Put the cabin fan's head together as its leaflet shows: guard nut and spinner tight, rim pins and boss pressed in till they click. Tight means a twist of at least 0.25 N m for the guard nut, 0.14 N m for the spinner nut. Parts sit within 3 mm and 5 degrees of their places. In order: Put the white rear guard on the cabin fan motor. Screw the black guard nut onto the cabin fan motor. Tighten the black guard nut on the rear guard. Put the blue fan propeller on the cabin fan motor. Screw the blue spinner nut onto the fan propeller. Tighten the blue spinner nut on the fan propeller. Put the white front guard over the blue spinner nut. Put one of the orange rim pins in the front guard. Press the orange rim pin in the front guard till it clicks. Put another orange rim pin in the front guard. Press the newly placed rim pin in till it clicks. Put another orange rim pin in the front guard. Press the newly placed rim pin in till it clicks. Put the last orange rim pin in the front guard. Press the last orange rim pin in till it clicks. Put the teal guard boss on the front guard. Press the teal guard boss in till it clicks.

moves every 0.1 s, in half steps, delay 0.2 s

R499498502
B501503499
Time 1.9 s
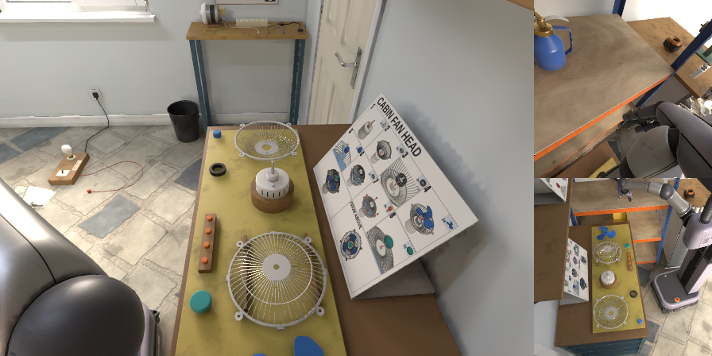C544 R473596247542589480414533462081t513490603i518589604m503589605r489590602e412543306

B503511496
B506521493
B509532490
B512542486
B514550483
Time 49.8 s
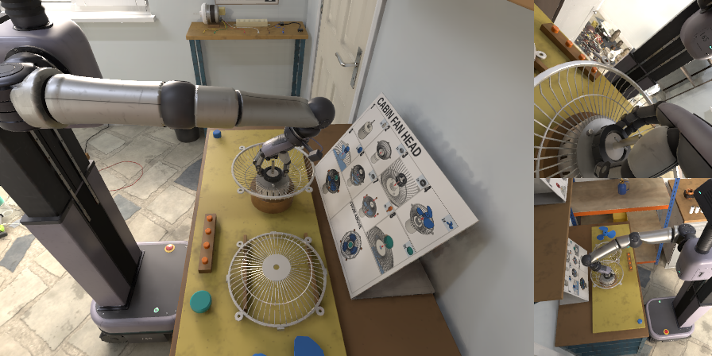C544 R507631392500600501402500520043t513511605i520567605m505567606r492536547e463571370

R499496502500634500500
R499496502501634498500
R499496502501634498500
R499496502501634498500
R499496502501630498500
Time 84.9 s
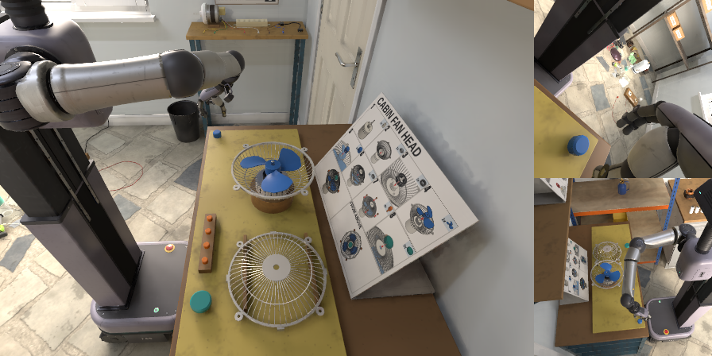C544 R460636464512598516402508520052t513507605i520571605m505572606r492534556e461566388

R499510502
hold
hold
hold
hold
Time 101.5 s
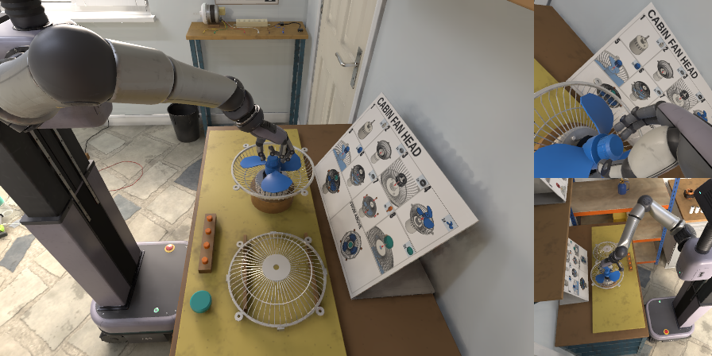C544 R508618392501600500600499497036t512515605i520564605m506564605r492534555e447538337

R499498502500508500500t500505500i500495500m500495500
R499498502500508500500t500502500i500495500m500495500
R499498502500508500500t500500499i500495500m500495500
R500498500500508500500t500502500i500499500m500499500
R498498499500508500500t501508498i499498499m500499499
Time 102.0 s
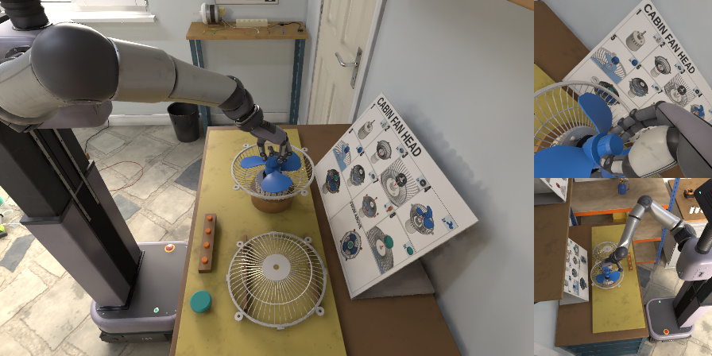C544 R508618391500600500600500491024t512520605i520557606m506556605r492534555e447538338

R497498501500534500500t501513498i499497499m500498499r500500498
R499498502499574502500t501514496i499495498m499496498
R501498503499610502500t501513497r500500498
R501500503500626500500i499494498m500495498r500500498e543512590
R501498503498632499500r500500498
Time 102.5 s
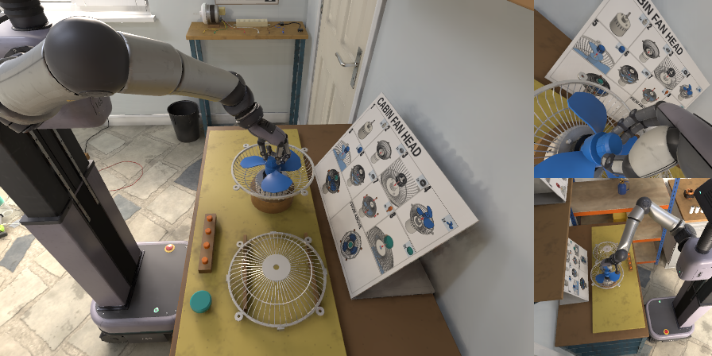C544 R507618391499600500589501455021t512522604i520556605m505555605r492534553e451537346

R500498500498634499500t503513497r500500498
R499498502498634499500t504513497r500500498
R499498502500632500500
R499500502500632500500r500500498
R500500500500632500500
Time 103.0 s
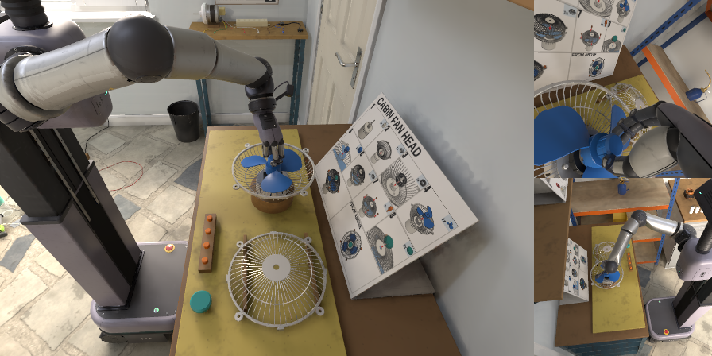C544 R508618391500600500520500402021t511521604i520555605m506555605r492534551e457542361

R498500499499634502500
R500498500499634502500t505513497m499496499r500501498e512560547
R500498500500632500500
R499498497500632500500
R499500497500632500500
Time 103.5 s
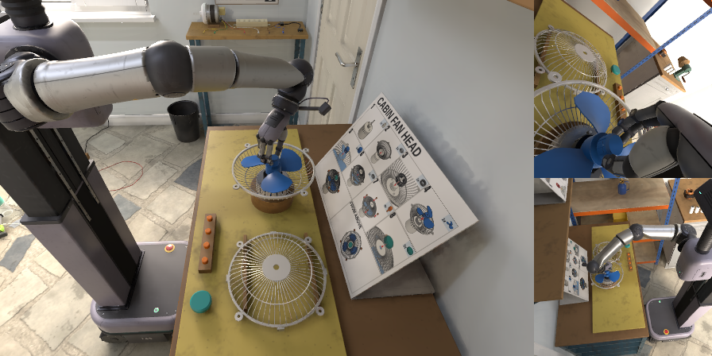C544 R508618392500600500421500438021t511522604i520556605m505555605r492535548e462557374

R498500496500634500500
R498500496500634500500
R498500496500634500500
R498500496502634501500e478484372
R498500496502634501500e462486359
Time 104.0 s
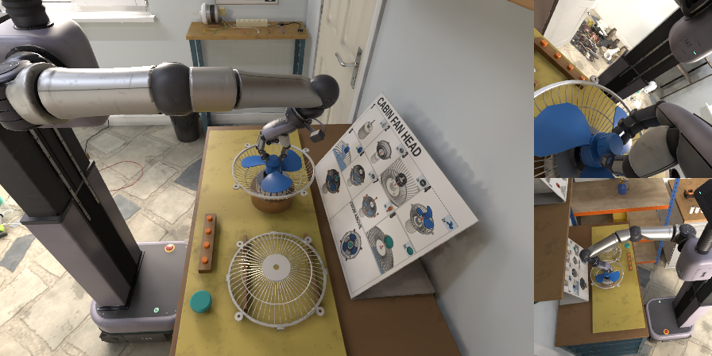C544 R508619392501600500403501523021t512522605i520556605m505555605r492535547e463562369

R498498496502634501500
R496498495500634500500
R495498497500634500500
R496500499503634499500
R494500501504632498500
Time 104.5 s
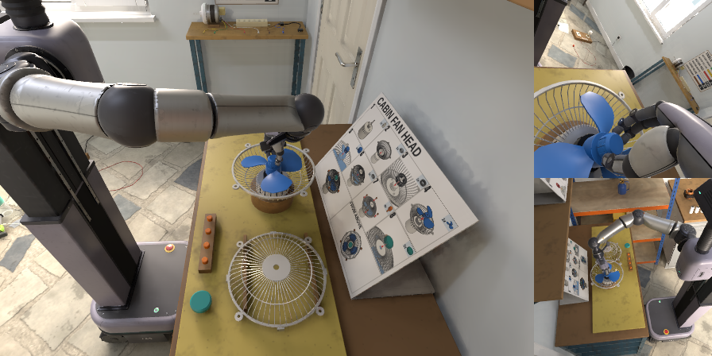C544 R508619391500600499467501594021t512522604i520556605m505555605r492535547e456557342

R495500504503630499500e453408480
R494500506503622499500
R493500507503612499500
R494500506503602499500
R498498499501574498500
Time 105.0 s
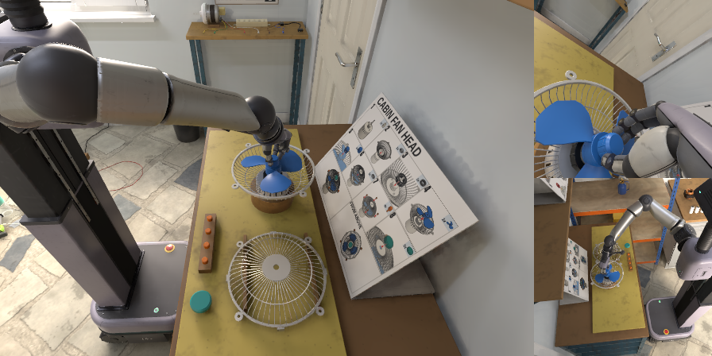C544 R508619392499600500565501576021t512522604i520556605m505555605r492535547e444535336

R499498494498542496500
hold
hold
hold
R498498503500498500500t503509498i499495499m500496499r500501499
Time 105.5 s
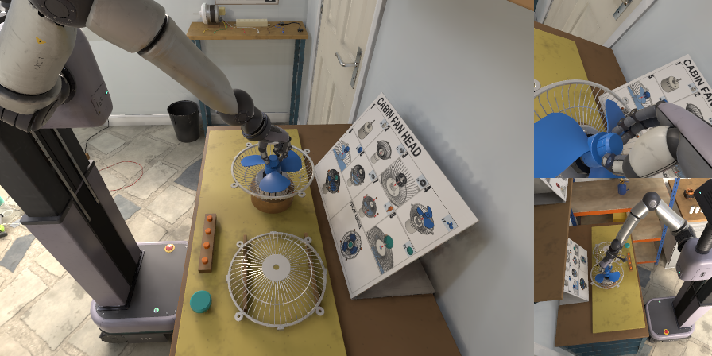C544 R508619391500600500586500551021t512522604i520556605m505555605r492535547e443521355

R498498503500494500500t501503500i500498500m500498500r500501500
R498498503500492500500t500499500i500501500m500501500r500499500
R498500503500486500500t500498500i500502500m500502500r500499501
R497502508499452502500t500497500i500503500m500503500e505560410
R498500506499414502500t500496500i500504500m500504500e509616361
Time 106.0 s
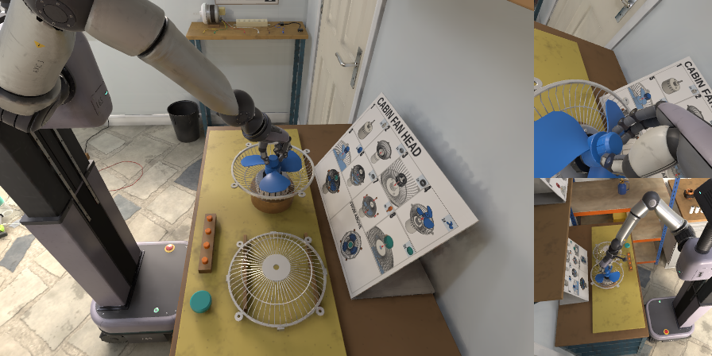C544 R508619391500600500584500554023t512521605i520558605m505556605r492535547e443522353

R501498498500384500500t500494500i500505500m500507500r500499503
R503496488501372498500t501494499r500499505
R502496489501368498500t500496499m501504500
R499496497503368499500t500499500r500500505e549598528
R498498503503366499500t500501500
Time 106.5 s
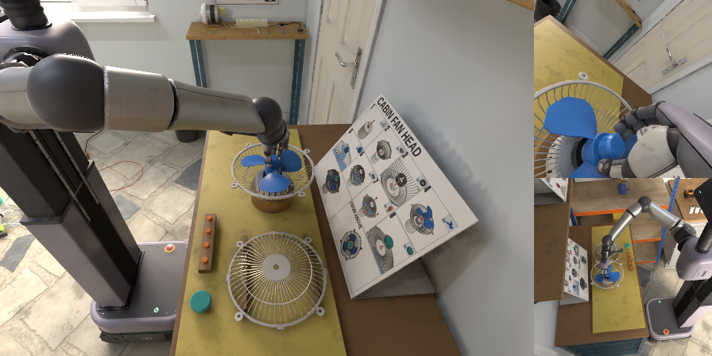C544 R508619391499600499529501596037t512514604i520563605m505564605r492534551e446544332

R496500502502366501500
R496500502502366501500r500500501
R497498505500366500500
R497498505500366500500
R497496505497366501500
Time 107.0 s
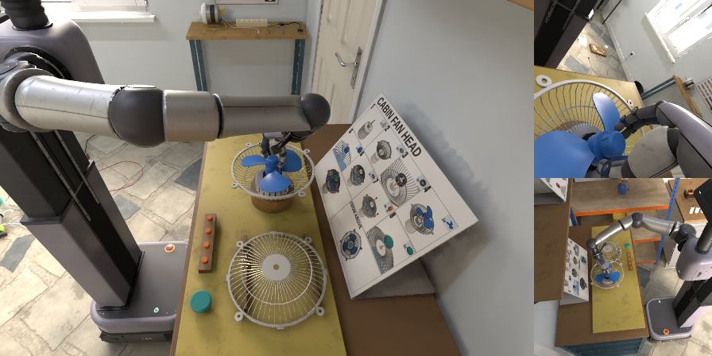C544 R508619391500600500434500575037t512514604i520564605m506564605r492534555e458560346

R495496504497366501500
R495496504497366501500
R498494503498366499500
R499494502497366498500e497452522
R499496502497366498500
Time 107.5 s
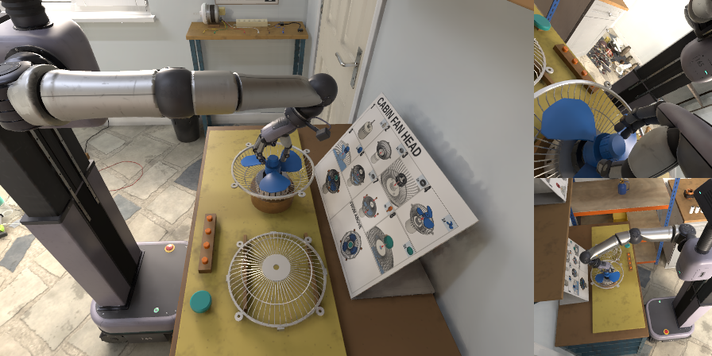C544 R507619391499600501401500484037t512514604i520564605m506564605r492534555e463565371

R498496499498368499500
R498498499500368500500
R498498499500368500500
R497498501500366500500
R496496502498366499500
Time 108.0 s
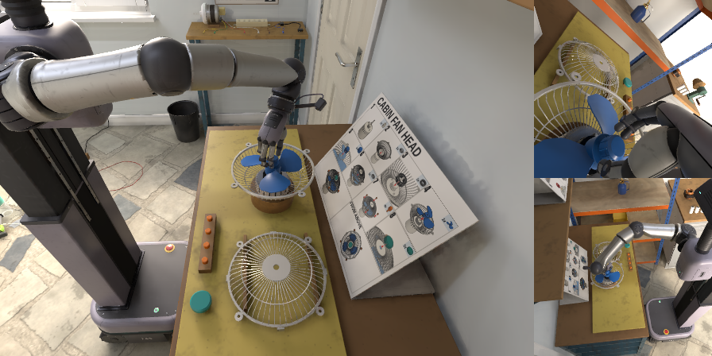C544 R508619391500600500461500408037t512514604i520564605m506564605r492534555e461553370

R496496502500368500500
R496498502500368500500
R496498502500368500500
R496498502500368500500
R496498502500368500500
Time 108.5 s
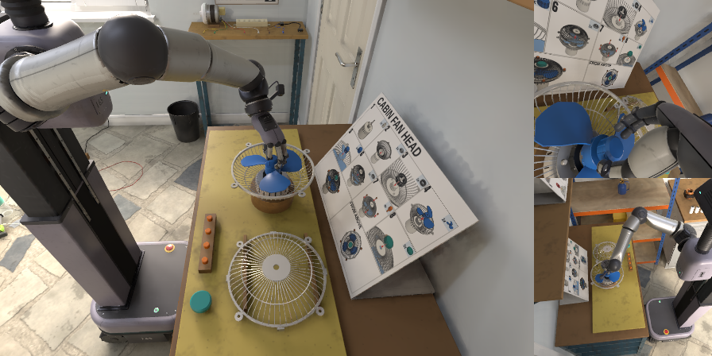C544 R508619391500600500558500418037t512514604i520564605m506564605r492534555e456541357

R496498502500372500500
R496500502500408500500
R499498502501452498500
hold
hold
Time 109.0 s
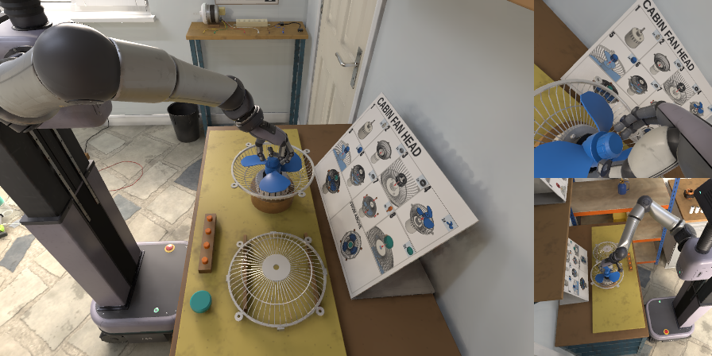C544 R507619391500600500600500493037t512514604i520564605m506564605r492534555e447538338

hold
hold
hold
hold
R497500501
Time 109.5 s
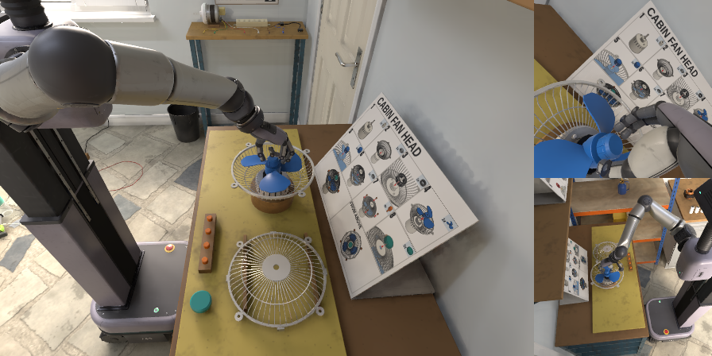C544 R508619391500600500600500496037t512514604i520564605m506564605r492534555e446538337

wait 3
R501498503499502502500t500503500i500497500m500496500
R501498503499506502500t500505500i500495500m500495500
R499498504500508500500m500495500
R498498503500508500500t500504500i500495500m500494500
R498498503500508500500t500504500i500495500m500494500
R498498503500508500500m500494500
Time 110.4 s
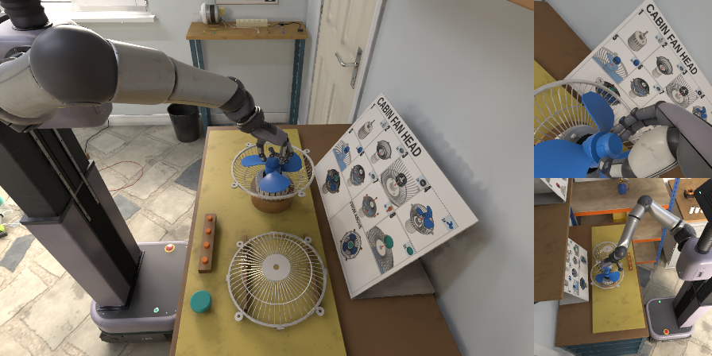C544 R508619391500600500600500493030t513518604i520560605m505560605r492534555e447538337

R499500504498508499500t500499500i500495500m500494500
R499500504498514499500t501503500i500499500m500498499
R499500504500550500500t501508498i499498499m500497498r500500499
R498500503500590500500t502514497i499497498m499496497r500500497
R498498503500618500500t502512497
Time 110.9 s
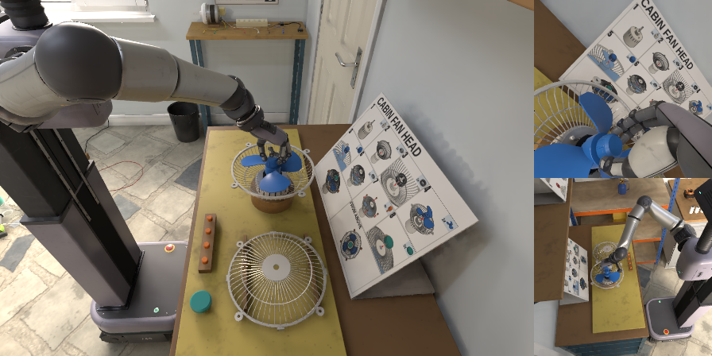C544 R508619391500600500599500484024t512519605i520555606m506554606r492534555e448538340

R499498504498628499500t502512497i500495499m500495498
R501498503498632499500r500500498
R501498503498632499500r500500498
R501498503500632500500t504512498r500500498
R501498503500632500500
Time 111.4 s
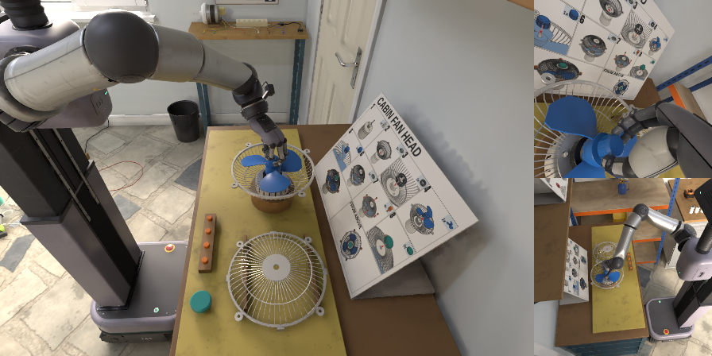C544 R508619391500600500558500419021t511521604i520555605m505554605r492534552e455539356

R501498503500632500500r500500498
R501498503500632500500
R501498503500634500500
R502498501500634500500t505511497i499495498m499494498r500501498
R500498500500632500500
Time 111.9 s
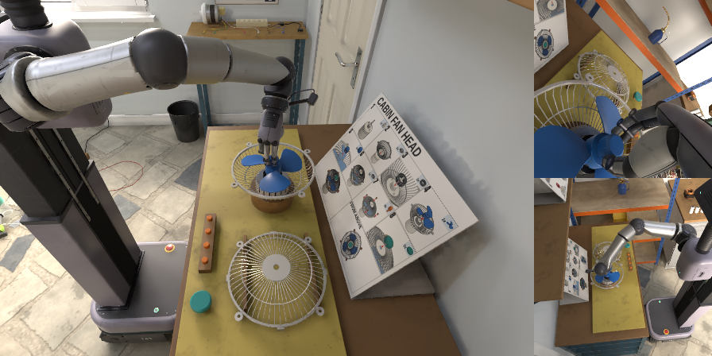C544 R507619392500600500463500407021t511521604i520555605m506555605r492534549e461550370

R500498500500632500500
R501498498500632500500
R499498497500632500500i498493499r500501499
R499498497500634500500
R499498497500634500500
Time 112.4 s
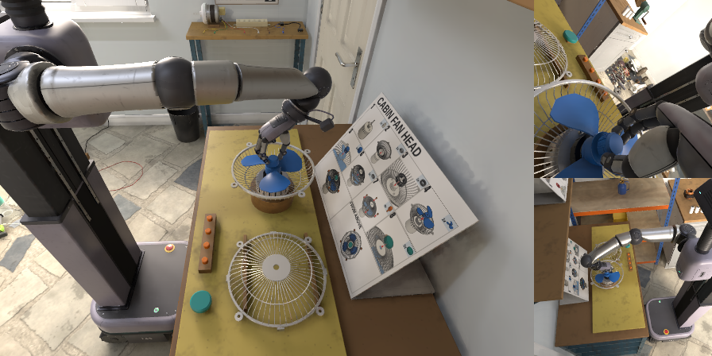C544 R508619392500600500402500481021t513522604i521556605m505555605r492535547e463563374

R499498497500634500500e474484367
R499498497502634501500
R499498497503634499500
R499498497501634498500t501510498
R497498498501634498500
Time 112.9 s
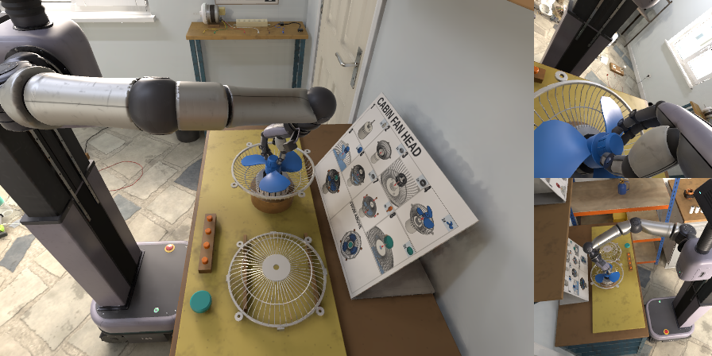C544 R508619392500600499431501572021t513522604i520556605m505554605r492536546e459561351

R497498498501634498500
R497498501503632499500
R496498502503628499500e458392498
R497498505504618498500
R494500506501608498500
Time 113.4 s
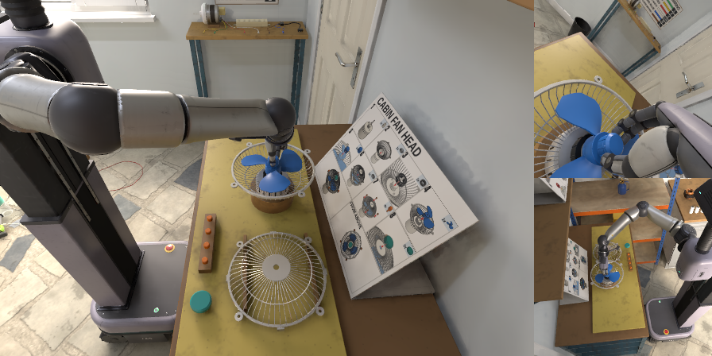C544 R508619392499600498524502597021t513522604i520556606m505554605r492536546e447551330

R497498501501592498500
R498496496499562497500t504512497m501496499
R499496494
hold
hold
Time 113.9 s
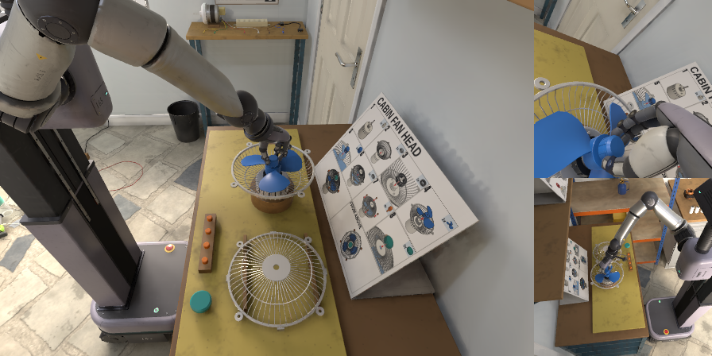C544 R508619392499600501584500555021t510520604i519554605m505554605r492536546e443523352

Rt504509498i500496499m500496499
Rt502505499i500497499m500498499
R497498501500496500500t500501500i500499500m500499500
R499498502500494500500t499499500i499501500m500501500
R499498502500492500500t499498500i499502500m500502500
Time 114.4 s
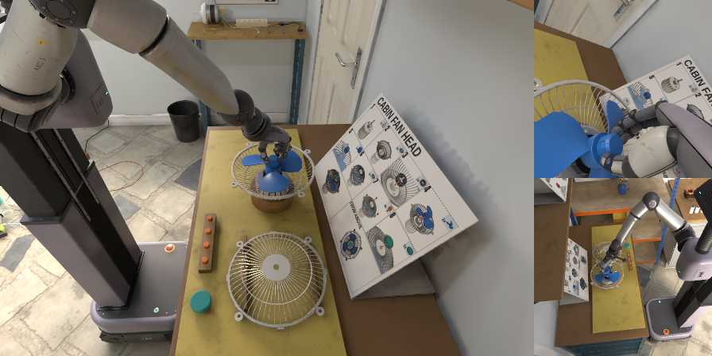C544 R508619392500600500586500551022t513521604i520555606m506555605r492536546e443521355

R498498503500480500500t499497500i499503500m500504500
R496500507499444502500t499495500i500506500m500507500r500500501e506570398
R497500505499406502500t500494500i500507500m500508500r500499504e509624364
R502498494500382500500t500497500m500505500r500499505
R505496489501372498500t501499500i500502500r500500505
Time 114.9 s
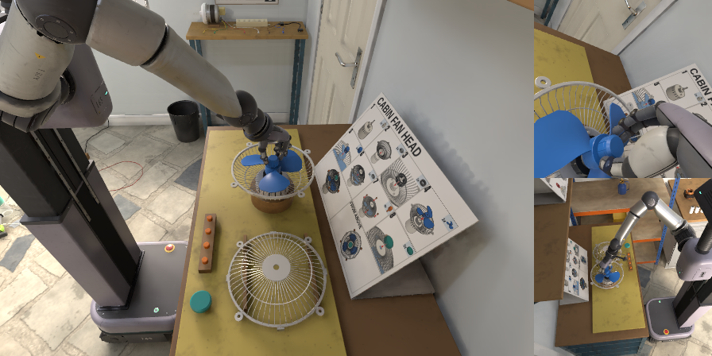C544 R507619393499600500572501569031t512517605i519561606m506560606r492536547e445532340

R503496492502368497500r500499505
R499496502503368499500r500499504e552592537
R497498505502366501500
R496500502502366501500
R496500502502366501500r500500501
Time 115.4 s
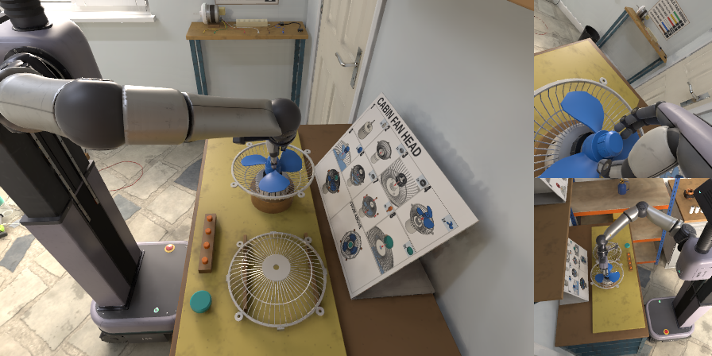C544 R508619391501600499494501600037t512514604i519564606m506564606r492534554e451553334

R495498504500366500500
R495498504497366501500
R495496504497366501500
R497496505497366501500
R498496503498366499500
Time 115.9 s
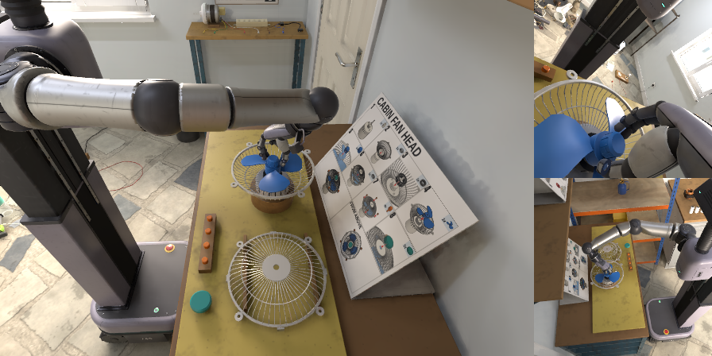C544 R508619391501600501412500548037t513514604i519564606m506564606r492534556e462563359

R498494503498366499500
R499494502497366498500e495448514
R497496501497368498500
R498498499498368499500
R498498499499368502500
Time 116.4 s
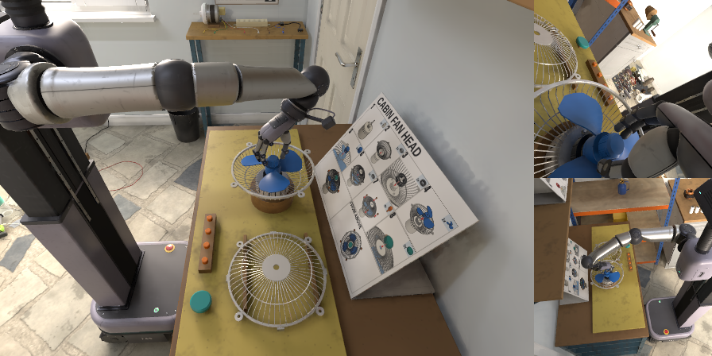C544 R508619392500600501418501443037t513514604i519564606m506564606r492534556e462558373

R498498499499368502500
R497498501500368500500
R496498502500368500500
R496498502500366500500
R496498502500366500500
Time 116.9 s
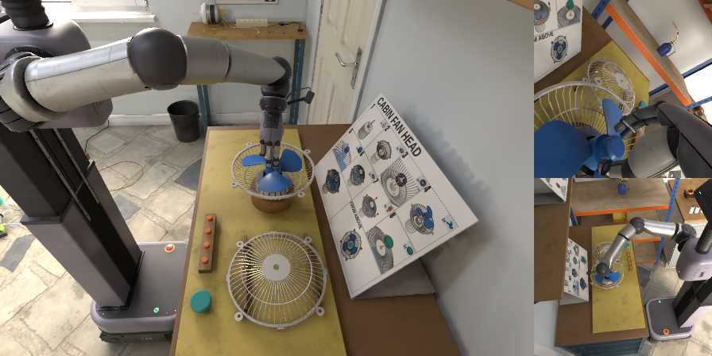C544 R508619391500600500495500400037t513514604i519564606m506564606r492534556e460547366

R496498502500368500500
R495498504500368500500
R496498502500368500500
R496498502500378500500
R496498502501418498500
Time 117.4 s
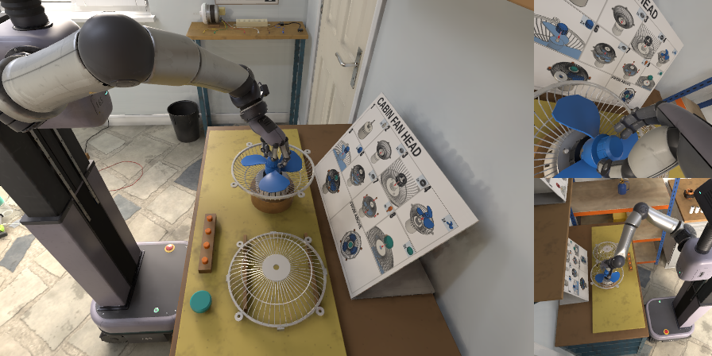C544 R508619391500600500582500443037t513514604i519564606m506564606r492534556e453538349

R499498502501460498500
hold
R501498503
hold
Rt500505500i500494500m500494500
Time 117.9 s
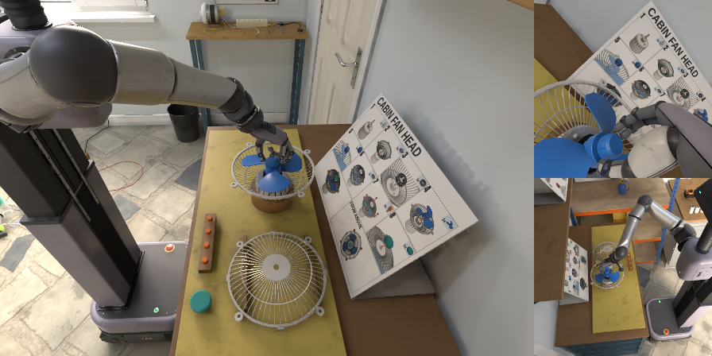C544 R508619392500600500600500496037t512514604i519564606m506564606r492534556e447538337

R499498502500504500500
R499498502500506500500t500505500i500494500
R499498502500508500500t500504500i500493500m500494500
R499500502500508500500t500504500i500494500m500494500
R499500502500508500500t500502500m500494500
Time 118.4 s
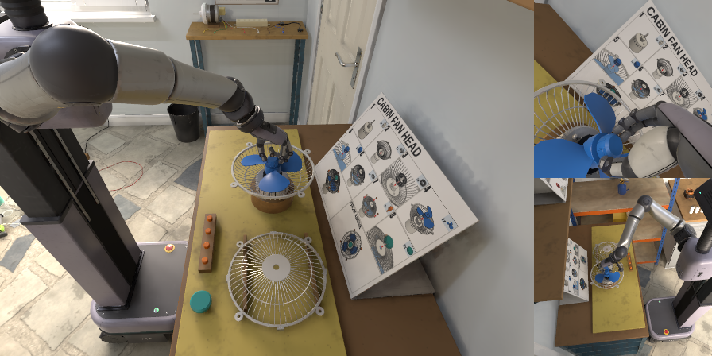C544 R508619392500600500600500495027t513519605i519558606m506559606r492534556e447538337

R499500502500508500500m500499499
R496498502499508502500t501506499i500495499m500498499r500500499
R496500502499518502500t501511498i499493498m499496498r500500497
R496500502500554500500t501513497i499492498m499494498
R499500502500594500500i499492497
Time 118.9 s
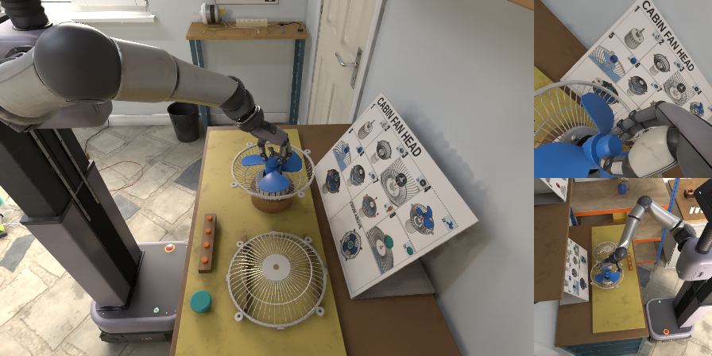C544 R508619391500600500599500488023t512520605i520555606m506555606r492534555e448538339

R498498503498620499500t502512497r500500498e542510584
R498498503497630501500r500500498
R498498503498630499500t503512497m500496498r500500498
R499498502500632500500
R499498502500632500500r500500498
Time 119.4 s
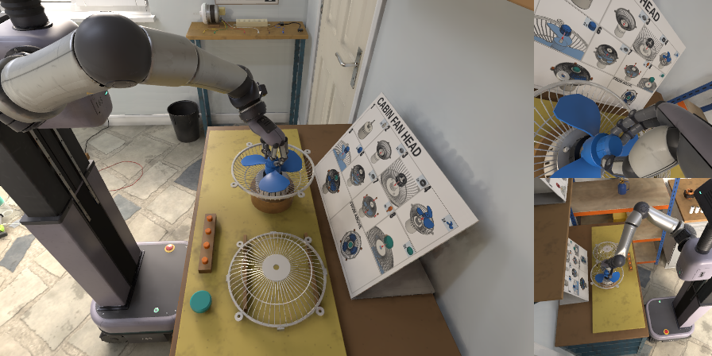C544 R508619391500600500571500430021t511520605i521554605m505554605r492534552e454539352

R501498503500632500500
R501498503498630499500
R501498503498630499500t504512497r500501498
R501498503500632500500
R502498501500632500500
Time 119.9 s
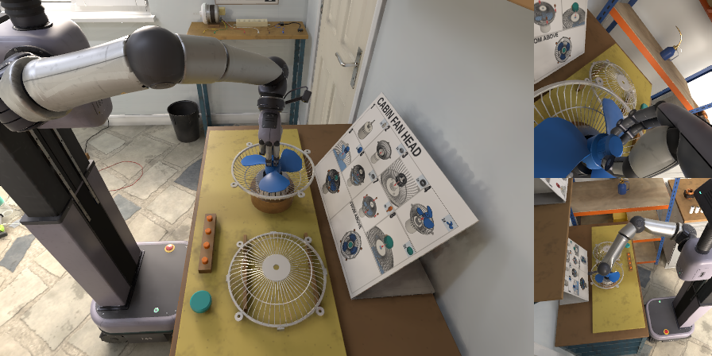C544 R507619391500600500480500402021t511521604i521554605m505554605r492534549e460549368

R500500500500632500500
R501500498500632500500t505511497i498492498m500494498r500501499
R501500498501632498500
R501500498501632498500
R502498497498632499500
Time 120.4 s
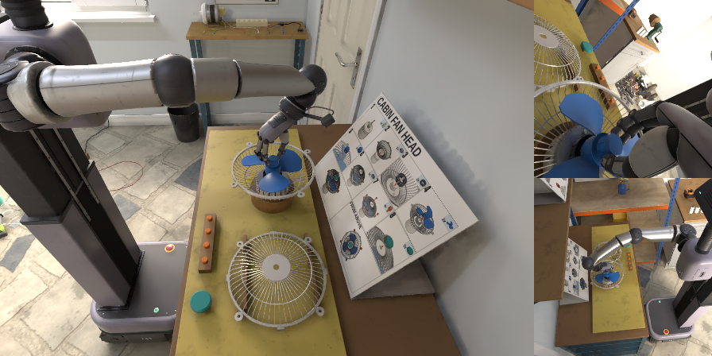C544 R507619392500600500407500464021t512521604i521555605m505555605r492535547e463562374

R501500496500634500500
R501500496500634500500
R501498496501634498500e460478359
R501498496501634498500
R499498497501634498500
